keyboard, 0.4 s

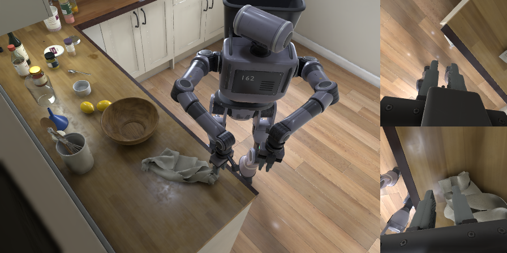R 153 1118 659, -1 100 -1, -75 -1 -67, 30. L 337 1068 641, -8 99 -12, -98 -5 21, 20. Camera 1193, 2 78 62, 100 -2 0

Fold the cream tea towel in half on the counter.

R> a1 f7 e1
